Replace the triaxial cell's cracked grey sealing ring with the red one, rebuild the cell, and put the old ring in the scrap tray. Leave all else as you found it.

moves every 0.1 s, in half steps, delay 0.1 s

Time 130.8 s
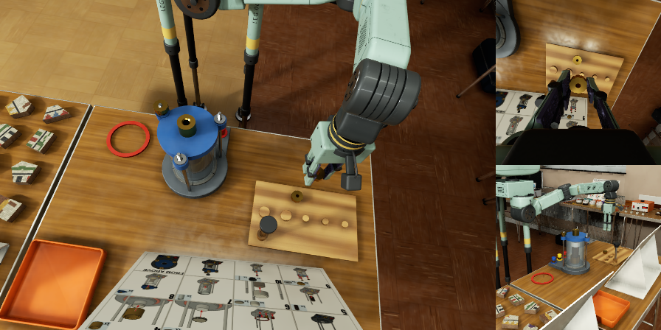C564 R547626309500600500600500504028e566582396

R541538497498538499500
R541540500498538499500
R536542500501538498500
R528546500501540498500
R521550499500540500500
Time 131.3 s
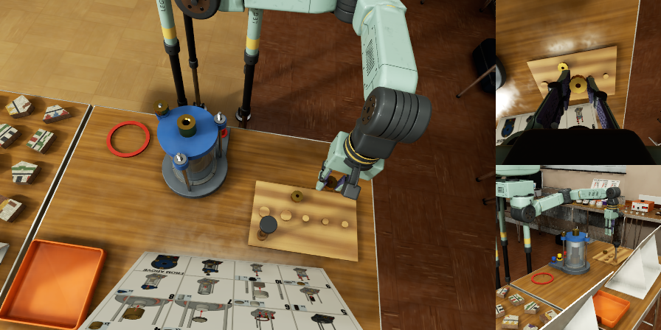C564 R558637308500600500594500465028e568589397

R516552500500538500500
R507552501500538500500
R503556502498538499500
R500558503498540499500
R499556502500540500500
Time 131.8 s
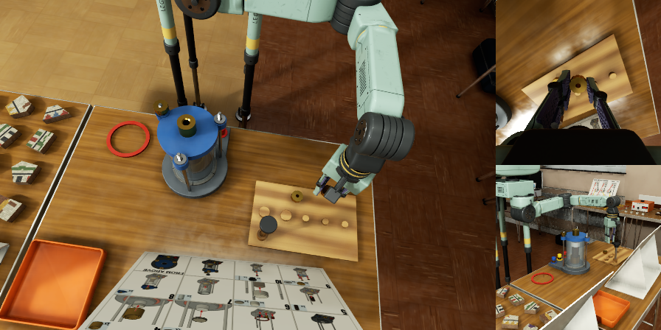C564 R560652308500600500576499435028e569597398

R497548500500538500500
R498538499500538500500
R500528500500538500500
R501524498500536500500
R500520500500524500500
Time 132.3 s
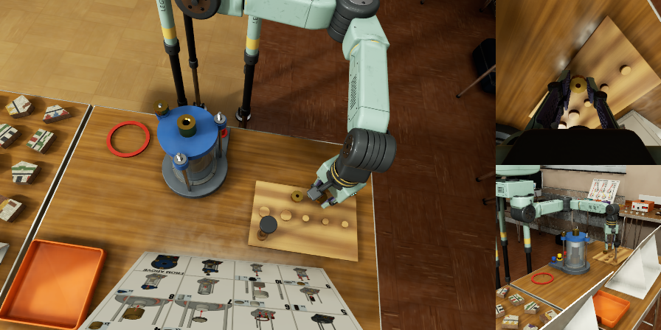C564 R560662308500600500549500413028e569603398

R500516500
R500510500
hold
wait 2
R500502500500500500518
hold
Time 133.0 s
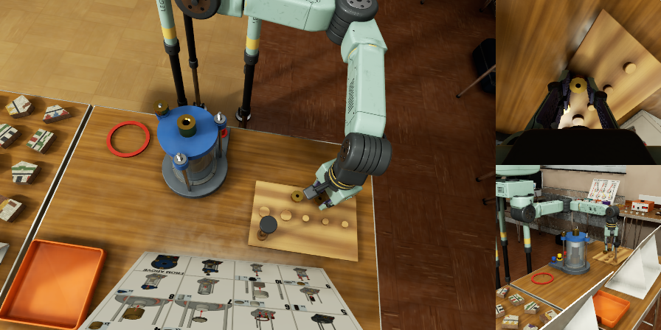C564 R560665308500600500543500410028e569605398

hold
hold
hold
hold
hold
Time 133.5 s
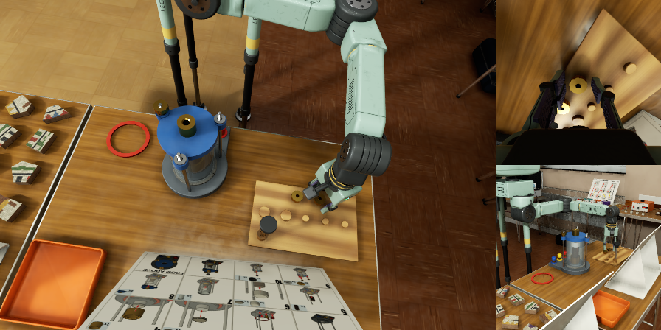C564 R560666308500600500543500410046e569605398

hold
R500488500500516500500
R500476500500532500500
R500460500500538500500
R500450500500538500500
R500438500500538500500
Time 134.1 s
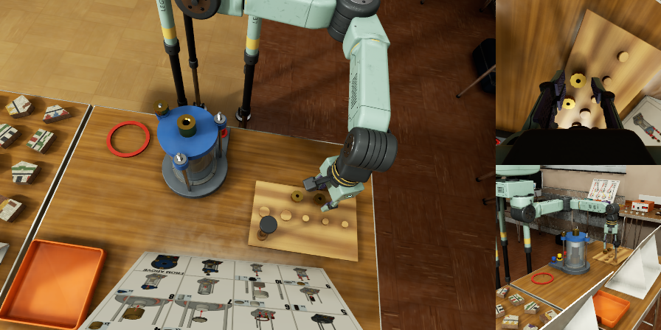C564 R560660308500600500523500403046e569603398

R500432500500540500500
R498430499500540500500
R497430500500540500500
R492434504501538498500
R487440507501538498500
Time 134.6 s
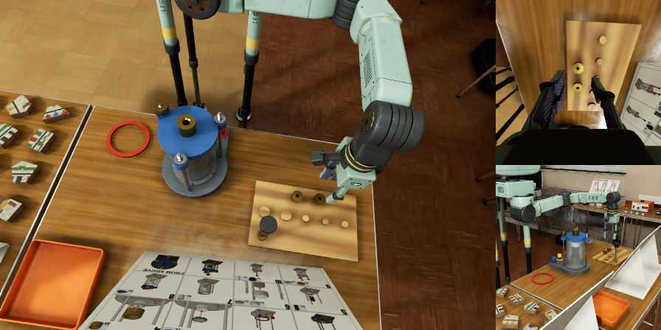C564 R560642308500600499487499401046e569594398

R475446509500538500500
R466452511502538501500e493456505
R457458512502538501500
R452458515500538500500
R449462516500538500500
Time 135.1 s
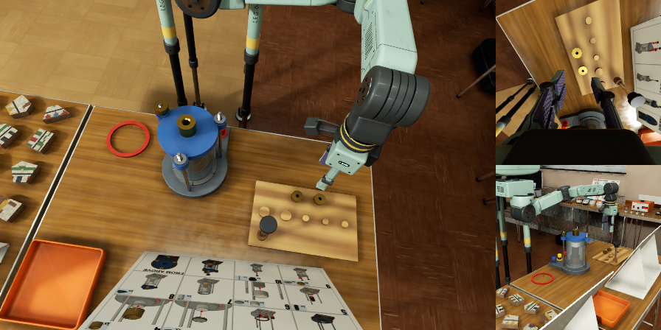C564 R551629311500600500454500411046e567585398

R446460516500538500500
R444462516502538501500
R445462518502538501500e492476497
R445460518502540501500e486456504
R445460518500540500500e485452506
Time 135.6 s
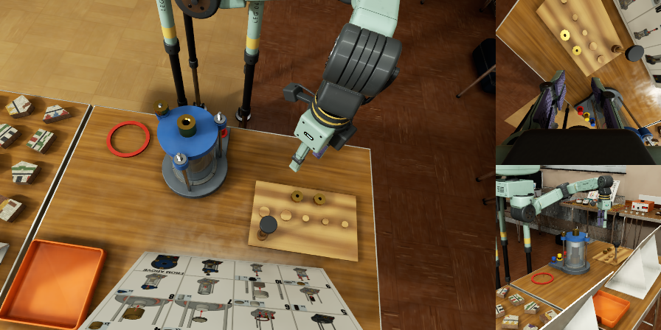C564 R539620315500600499428500430046e566580399

R445462518500540500500
R447464519502538501500
R447466519502538501500
R447470519502538501500
R442476518500538500500
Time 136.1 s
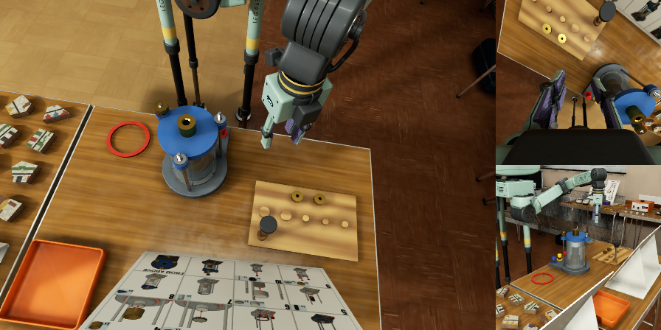C564 R523609320501600499407500463046e563573398

R441480520500538500500
R438488520502538501500
R435494520502540501500
R437500521500538500500e492498478
R436502523500538500500
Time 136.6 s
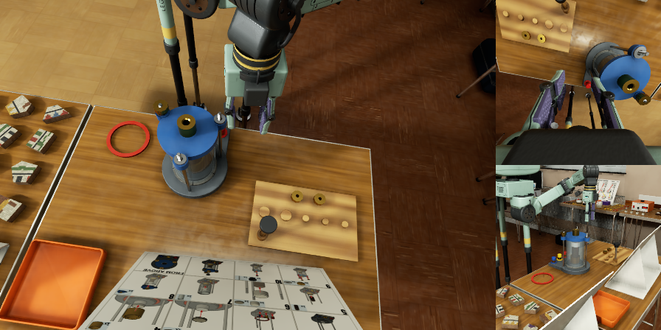C564 R507605326500600499400500498046e562572393

R436500523502538501500
R434500522502540501500
R435502520502538501500
R433502521500538500500e481496462
R433500521500538500500
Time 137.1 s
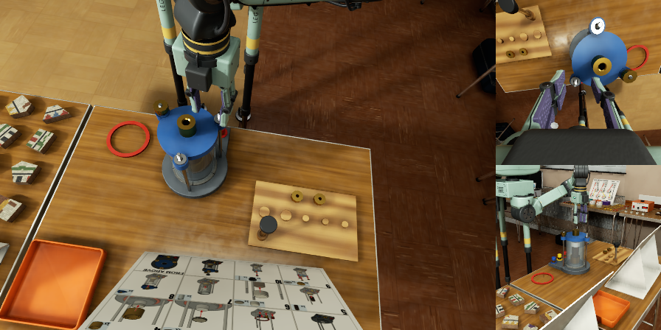C564 R490605331500600500405501532046e559573385

R434498522502538501500
R436498523502540501500
R437500524500540500500
R441504522500538500500e474498462
R445506520502538501500
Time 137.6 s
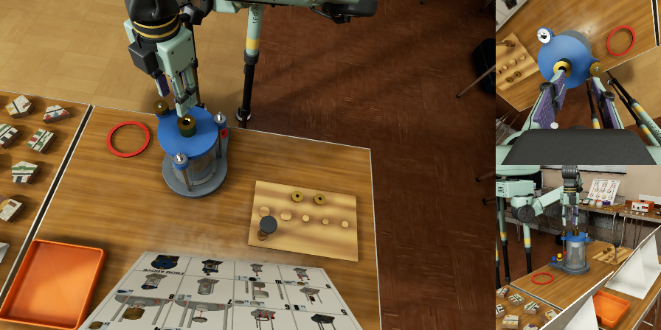C564 R473605337501600499422501563046e552572373

R459510513502538501500
R474516507500538503500
R489524504499538502500
R496528502500536500500e502530484
R498528499500522500500
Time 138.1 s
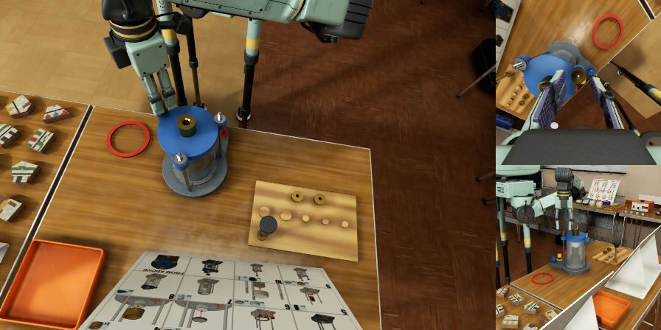C564 R466610340500600499449501586046e548576365

R500526500500508500500
hold
R500504500
hold
hold
R500506500500504500496
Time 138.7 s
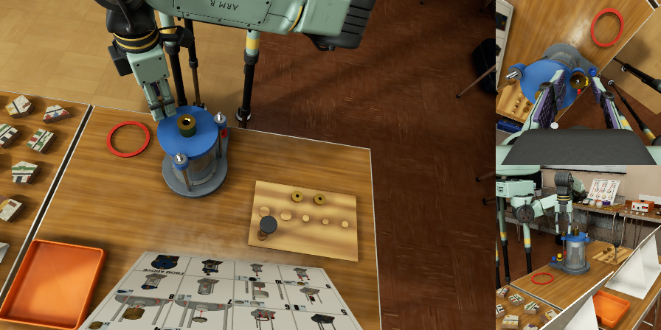C564 R465614340500600500454501589046e548579363

R502514501500508500494
R503518500500510500500
R503516500500508500500
R502508501500506500500
R500502500
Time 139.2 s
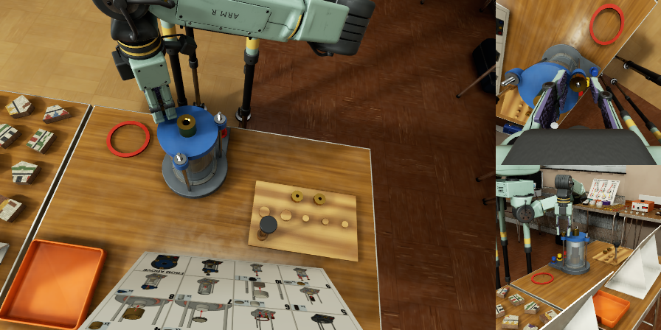C564 R466617340500600500460501592040e549582363

R500500500
R500500500500500500480
R500500500
hold
hold
hold
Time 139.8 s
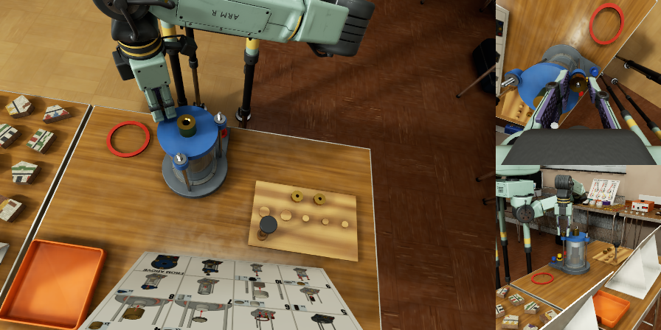C564 R466617340500600499461501592029e549583363

hold
hold
hold
hold
hold
R500500500500478500500
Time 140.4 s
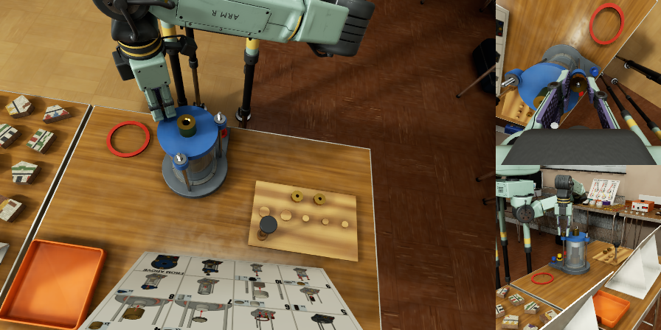C564 R466617340500600499461501592028e549583363

R500500500500452500500
R502500501500422500500e505452529
R502500501500398500500
R502500501500390500500
R502500501500386500500e499454530
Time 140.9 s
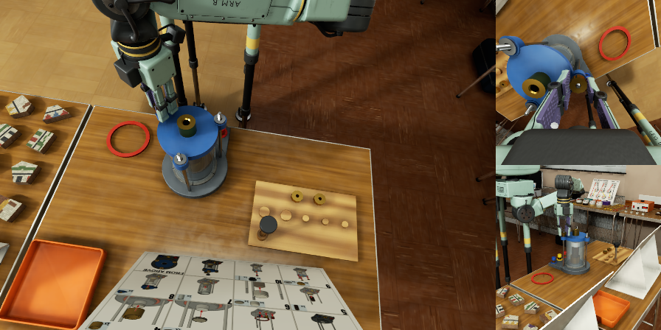C564 R466617340500600500416501554028e550574368

R502500501500390500500e501476518
R502500501500388500500e501492508
R502500501500388500500e502498504
R502500501500390500500e502498504
R502500501499388502500e503500502
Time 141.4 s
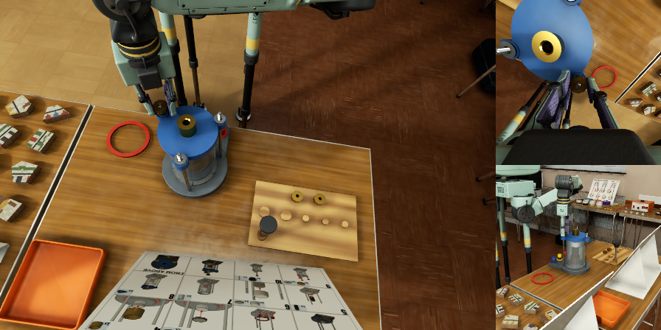C564 R465617340500600500405500468028e549568372

R502500501499388502500e504506498
R502500501500388500500e502510497
R502500501500390500500e501498506
R502500501499390502500e502498504
R502500501498386499500e503502500
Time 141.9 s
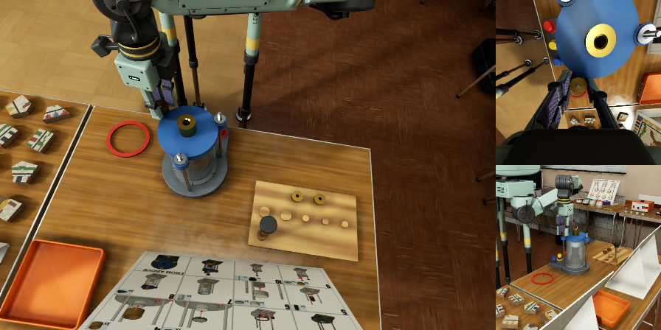C564 R465617340500600500485500401028e549568372

R502500501498388499500e502502501
R502500501500388500500e503500502
R502500501500386500500e502504497
R502500501498386499500e500496503
R502500501498390499500e501494506
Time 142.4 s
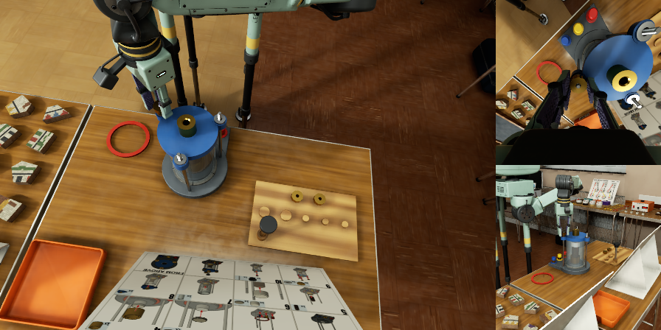C564 R466617340500600500569500428028e549568371

R502500501500390500500e502502501
R502500501500388500500e501506496
R502500501500392500500e500502497
R502500501500388500500e500500500
R502500501500390500500e499498502
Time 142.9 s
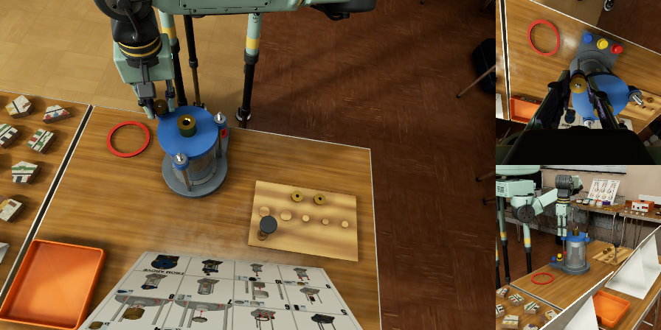C564 R466617340500600500596500527028e550568372

R502500501500388500500e499496504
R502500501500390500500e498496503
R502500501500390500500e497486510
R502500501500392500500e498486509
R502500501500408500500
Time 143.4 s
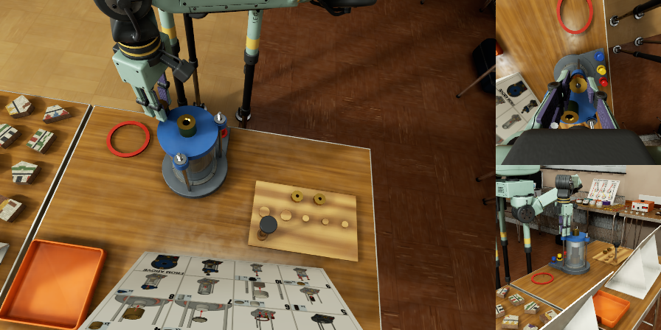C564 R466617340500600500529500596028e549567373

R502500501500436500500e496476515
R502500501500464500500
hold
hold
hold
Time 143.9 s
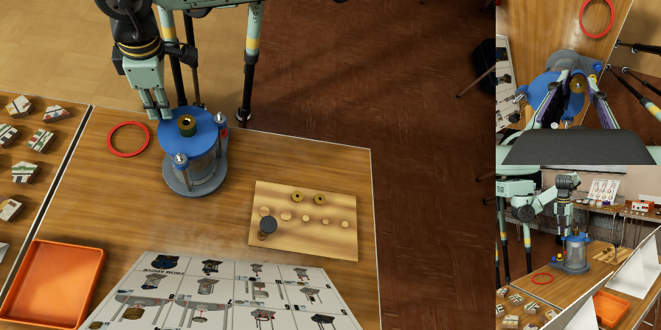C564 R466617340500600500489500599028e549562375

R502500501500500500515
R502500501500500500514
hold
hold
hold
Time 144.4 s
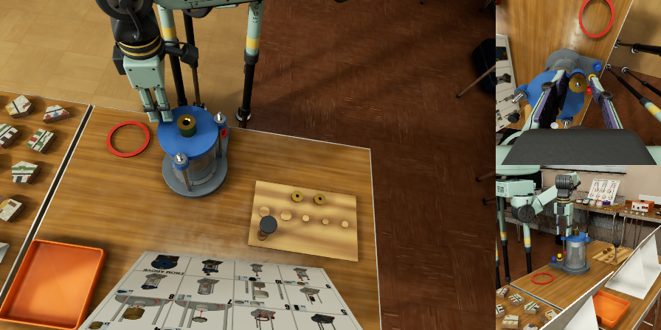C564 R466617340500600500489500599042e549562375

hold
R500500500500512500500
R500502500500534500500
R500502500500562500500
R500500500500588500500e503554464
R498500499500604500500
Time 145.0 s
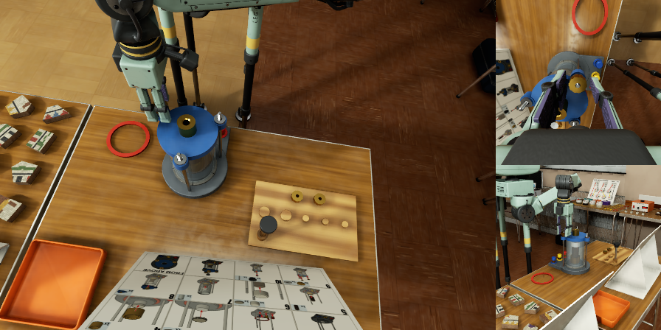C564 R466617340500600500512500599042e549566373

R500500497500608500500
R500500500500612497500e497532478
R500500500498610499500e497500498
R500500500500610500500e498500499
R502500501500612500500e500502500
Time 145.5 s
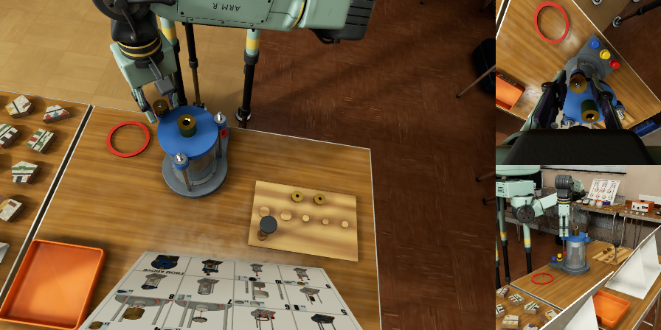C564 R466617340500600500589500546042e550577366

R500500500500610500500e500496503
R500500500500610500500e498500499
R500498500500608500500e500502497
R500500500500610500500e500496503
R500500500498612499500e498502499
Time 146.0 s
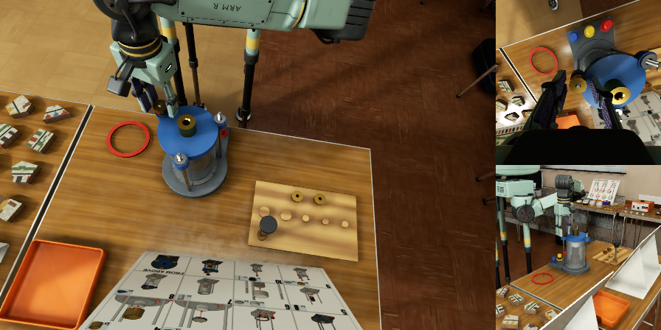C564 R466617340500600500591500459042e550577366

R500500500498612499500e498502499
R500500500500610500500e499494502
R500500500501610498500e499490504
R500500500501612498500e500500500
R500500500500610500500e500502500
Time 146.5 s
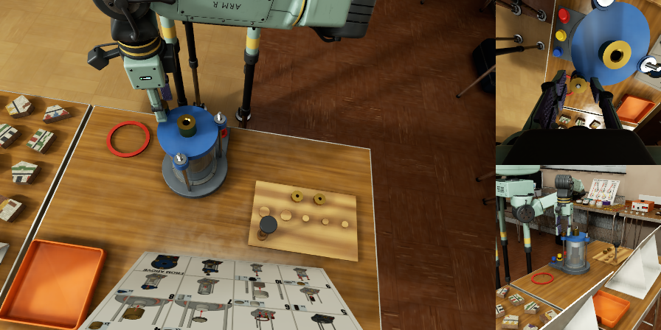C564 R466617340500600500505500400042e550576366

R500500500500610500500e502500501
R500500500500610500500e501502498
R500502500501610498500e500502500
R500500500500610500500e500498500
R500500500500608500500e501502498
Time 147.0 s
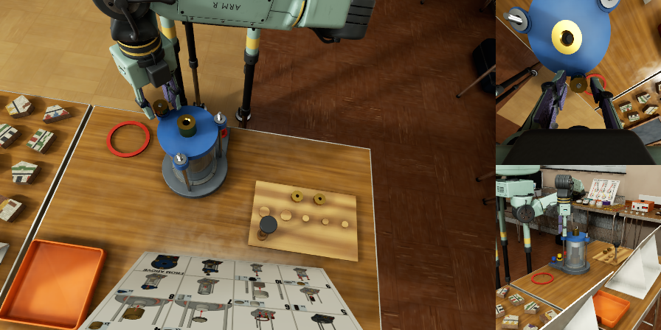C564 R466617340500600500419500442042e549577366

R500498500500612500500e500500500
R500502500501610498500e499498502
R500500500500610500500e498502499
R500500500500610500500e500500500
R500500500500612500500e499512492
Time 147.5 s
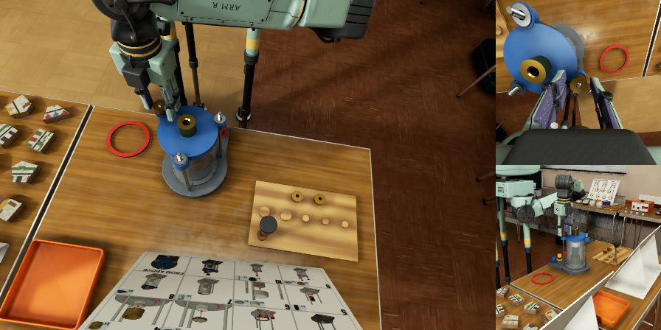C564 R466617340500600500407500536042e550577366

R500500500500596500500
R500500500500576500500
R500502500500550500500
hold
hold
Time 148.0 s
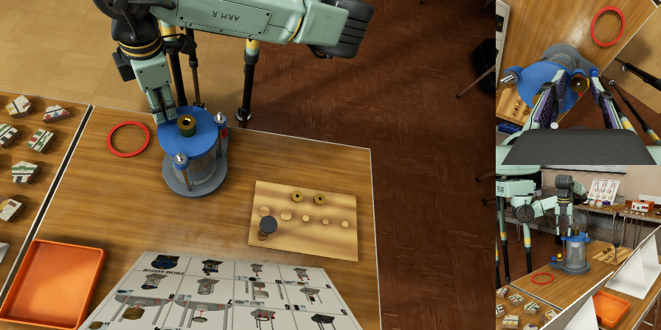C564 R466617340500600500456500590042e549584362

R500500500500500497500
R500500500500500497478
R500500500500500500500
hold
hold
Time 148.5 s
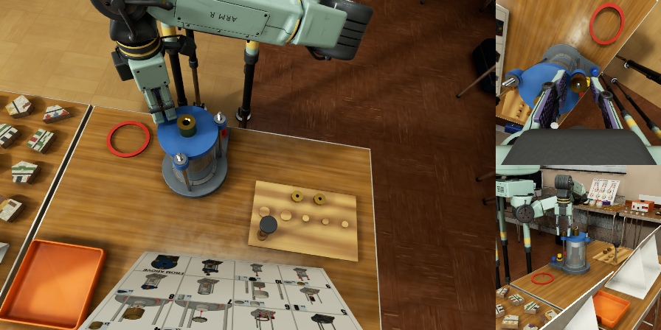C564 R466617340501600500461500592039e549584362

hold
hold
hold
hold
R500500500500500500490
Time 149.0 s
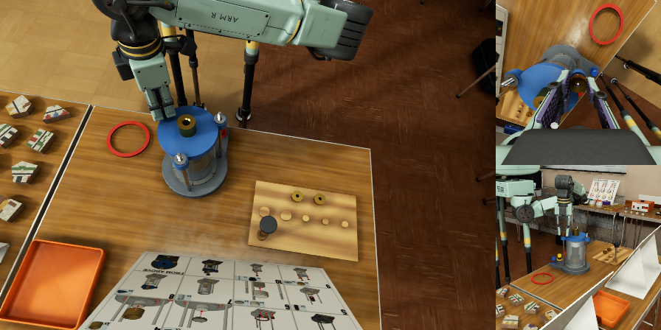C564 R466617340500600500461500592028e549584362

hold
hold
hold
hold
R500500500500478500500e501482511
R500500500500452500500
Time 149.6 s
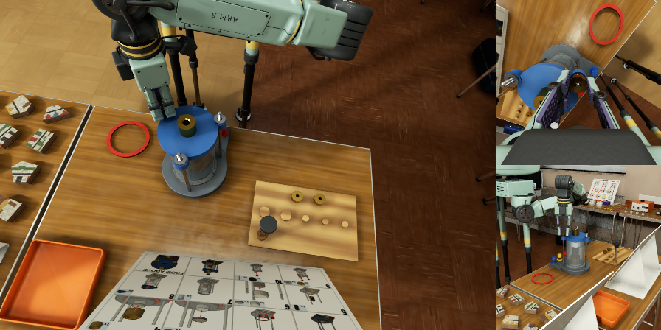C564 R466617340500600500460500592028e549584362

R500500500500422500500
R500500500500402500500
R500500500500392500500e502434540
R501500498500392500500e499440537
R501500498500392500500e499468520
